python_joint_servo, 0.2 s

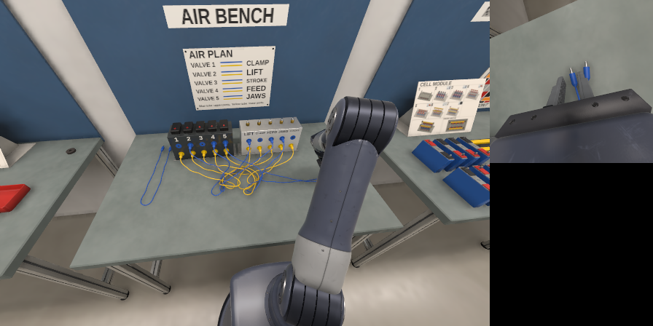R joints 25 45 83 -40 47 93, 499 -315 46, -1 -51 -86, -100 2 0, 26. Torso joints 480. Base. Camera 21 144 657, 69 -8 -72, -11 -99 0
arm.servo_j([0.429, 0.777, 1.443, -0.698, 0.817, 1.626])
arm.gripper.move(0.026)
torso.move(0.480)
base.move(0.000, 0.000, 0.000)

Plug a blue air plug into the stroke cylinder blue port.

arm.servo_j([0.424, 0.820, 1.448, -0.737, 0.789, 1.688])
